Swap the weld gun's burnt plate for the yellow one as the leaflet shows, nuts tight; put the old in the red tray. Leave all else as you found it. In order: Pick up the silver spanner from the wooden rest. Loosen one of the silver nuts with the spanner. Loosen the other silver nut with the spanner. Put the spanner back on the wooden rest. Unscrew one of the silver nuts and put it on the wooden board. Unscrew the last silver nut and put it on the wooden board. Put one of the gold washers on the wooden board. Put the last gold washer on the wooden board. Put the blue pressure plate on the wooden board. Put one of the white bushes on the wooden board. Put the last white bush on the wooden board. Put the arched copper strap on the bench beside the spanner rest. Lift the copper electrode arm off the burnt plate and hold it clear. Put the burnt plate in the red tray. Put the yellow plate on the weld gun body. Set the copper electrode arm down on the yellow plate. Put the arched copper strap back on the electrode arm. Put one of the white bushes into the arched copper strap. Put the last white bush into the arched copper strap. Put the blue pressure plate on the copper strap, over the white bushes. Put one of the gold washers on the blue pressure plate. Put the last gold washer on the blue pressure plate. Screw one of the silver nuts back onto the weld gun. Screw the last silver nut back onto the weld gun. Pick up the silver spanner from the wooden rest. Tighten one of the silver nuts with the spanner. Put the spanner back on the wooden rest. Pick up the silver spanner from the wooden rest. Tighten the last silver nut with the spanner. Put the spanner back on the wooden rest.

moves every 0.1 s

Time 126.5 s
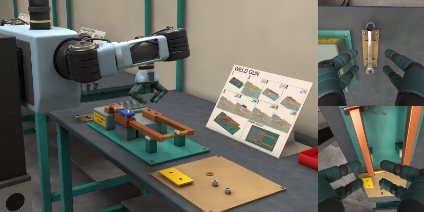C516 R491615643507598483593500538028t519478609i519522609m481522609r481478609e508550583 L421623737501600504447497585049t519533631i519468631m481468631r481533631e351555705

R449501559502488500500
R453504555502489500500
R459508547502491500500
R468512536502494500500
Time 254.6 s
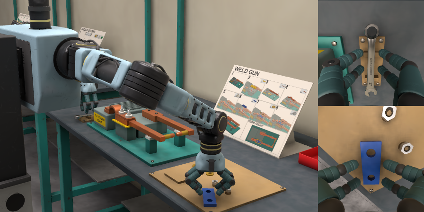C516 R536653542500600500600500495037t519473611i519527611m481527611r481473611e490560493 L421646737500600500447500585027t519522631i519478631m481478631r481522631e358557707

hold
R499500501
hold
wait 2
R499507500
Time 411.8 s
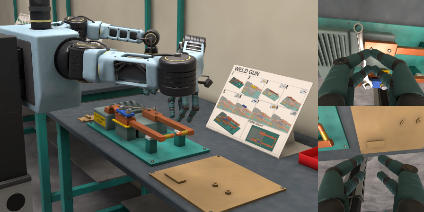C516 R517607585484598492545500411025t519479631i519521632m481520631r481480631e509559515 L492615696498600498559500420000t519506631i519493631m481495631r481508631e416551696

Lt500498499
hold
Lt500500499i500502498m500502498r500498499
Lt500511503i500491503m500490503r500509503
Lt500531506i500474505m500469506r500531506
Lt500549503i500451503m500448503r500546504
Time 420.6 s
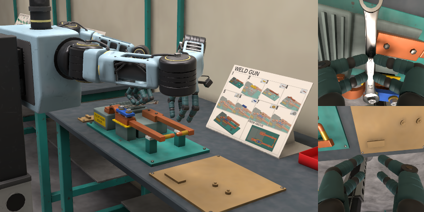C516 R517607585484598492545500411025t519479631i519521632m481520631r481480631e509559515 L481630695498600496569499428007t519511609i519488610m481487609r481511609e408557702

L499494500
hold
L499498500501500499500
hold
hold
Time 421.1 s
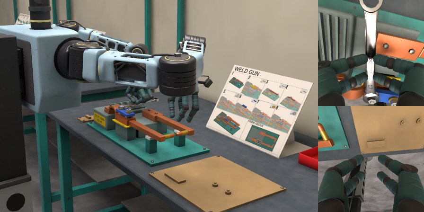C516 R517607585484598492545500411025t519479631i519521632m481520631r481480631e509559515 L481629695500600500569500428007t519511609i519488610m481487609r481511609e406556703

hold
L500499502
L501498504501500500500
L502498506
L502497507i500511491
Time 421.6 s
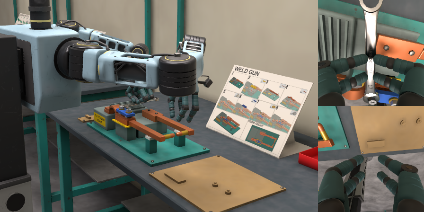C516 R517607585484598492545500411025t519479631i519521632m481520631r481480631e509559515 L481629697500600501569500428007t519511609i519488610m481487609r481511609e407556703

L502497507501500499500
L502497506
L502497506502500499500
L502497506
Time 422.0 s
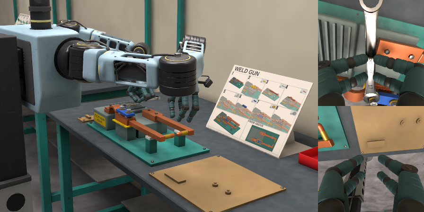C516 R517607585484598492545500411025t519479631i519521632m481520631r481480631e509559515 L483628699501600502569501428007t519511609i519488610m481487609r481511609e407556702

hold
L501498502
hold
hold
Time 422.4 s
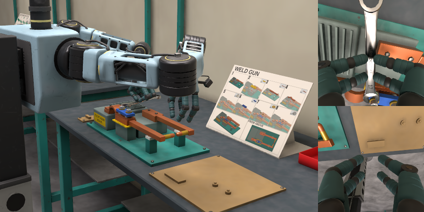C516 R517607585484598492545500411025t519479631i519521632m481520631r481480631e509559515 L483628700501600503569501428007t519511609i519488610m481487609r481511609e408556702

hold
L498491500
L496484501500499500500
L485477510500492500500e486488506
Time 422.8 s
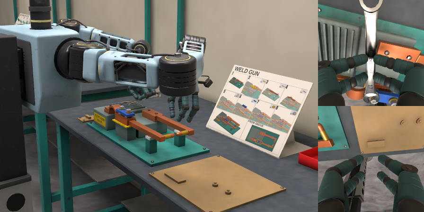C516 R517607585484598492545500411025t519479631i519521632m481520631r481480631e509559515 L483625700501600503570501428007t519511609i519488610m481487609r481511609e407555702

L473476519500483500500e475486510
L463481527500466500500e467487512
L459489530500451500500
L458495531500440500500
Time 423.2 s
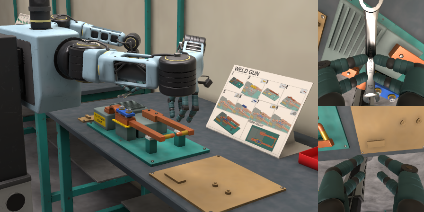C516 R517606585484598492545500411025t519479631i519521632m481520631r481480631e509559515 L472619709500600503592501461007t519511609i519488610m481487609r481511609e398551706

L459498530500436500500
L460499530500435500500t500494496i500512490m500509495
L461499529500435500500
L461499529500434501500e472497503
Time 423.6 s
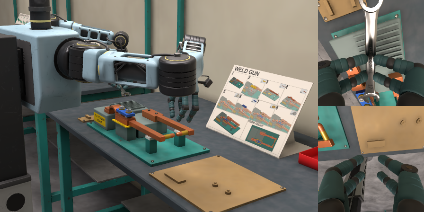C516 R517606585484598492545500411025t519479631i519521632m481520631r481480631e509559515 L459619719499600503594500534007t519511609i519488610m481487609r481511609e386550709

L460499529500434501500
L460499529500434501500
L461499529500435501500
L461499528500435501500
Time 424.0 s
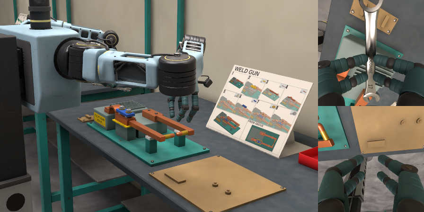C516 R517606585484598492545500411025t519479631i519521632m481520631r481480631e509559515 L446619729497600500545501589007t519511609i519488610m481487609r481511609e376550709

L461500528500435501500
L461505528500434501500
L462514528500436501500
L468534523500447501500e489509499
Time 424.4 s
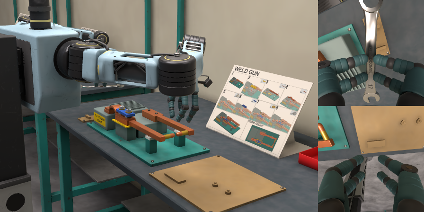C516 R517606585484598492545500411025t519479631i519521632m481520631r481480631e509559515 L434622739497600498472501596007t519511609i519488610m481487609r481511609e367552709

L476553517500461501500
L486563510501477500500
L493562504501489500500
L497551500
